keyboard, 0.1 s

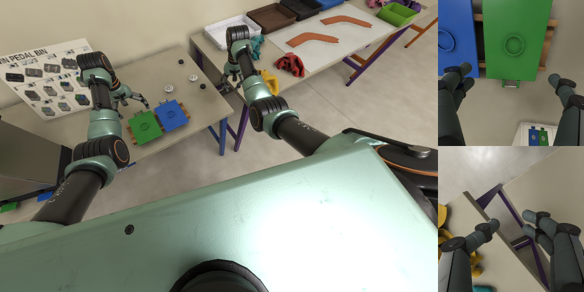R 66 554 579, 0 100 0, -100 0 -4, 31, tips 0 -25 145, 12 23 147, -12 24 147. L -405 561 442, 0 100 0, -85 0 -53, 108, tips 0 63 146, 12 -62 147, -12 -62 147. Base. Camera 694, 0 91 41, 100 0 0

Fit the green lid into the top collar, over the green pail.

R> x1 L> d1 f7 s4 x16 thumb 0 -2 1 index 0 4 1 middle 0 4 1
